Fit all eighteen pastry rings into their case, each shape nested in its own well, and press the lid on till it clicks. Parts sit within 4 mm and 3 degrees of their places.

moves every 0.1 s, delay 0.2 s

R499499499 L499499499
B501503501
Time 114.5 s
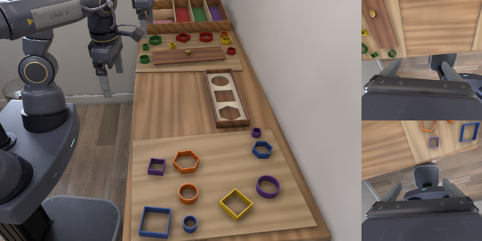C543 R452618416500600500489500401110e398554359 L467623509500600500489500401110e392554491

B502511503
B504522506
B506533509
B508543512
R499500502 B509551515
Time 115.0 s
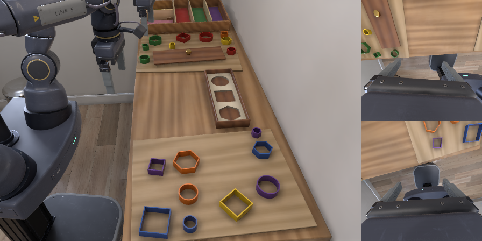C543 R453618423500600500490500401110e400554364 L468622516500600500490500401110e393555495

B511558517
B511563518
B512567519
B512568520
B512568520
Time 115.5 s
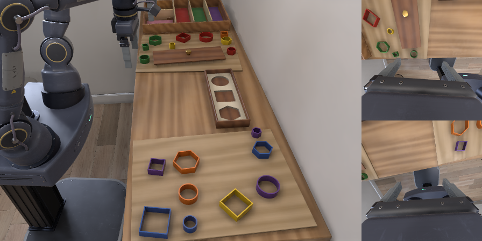C543 R461618457500600500496500400110e410554393 L470623551500600500496500400110e396555524

B511565519
B511562518
B511556516
B509548513
B507538511
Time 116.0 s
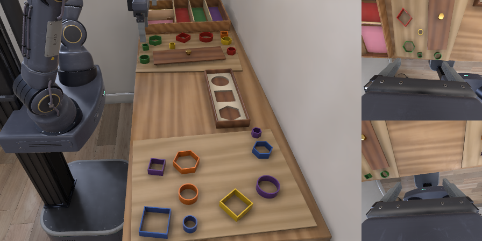C543 R466618498500600500502500400110e420553430 L469623592500600500503500400110e397554560

B505528508
B503516505
hold
hold
hold
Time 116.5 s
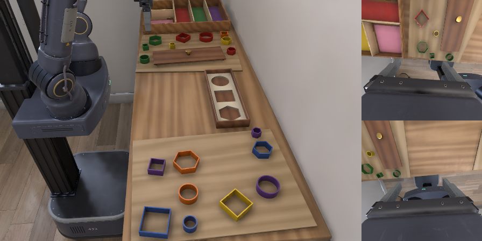C543 R468618516500600500505500400110e425553450 L468623610500600500506500400110e397554579

hold
hold
hold
hold
L505510494
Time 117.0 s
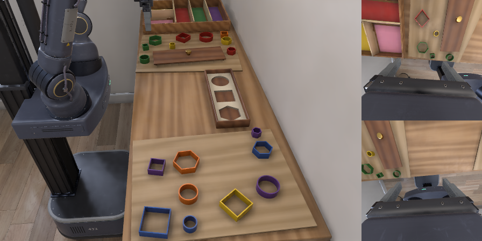C543 R468618516500600500505500400110e425554450 L468623610500600500506500400110e397555579

L511523489500501499500
L515535484500503496500
L516541481500506493460
L518544480500507491460
L521546479500508490460
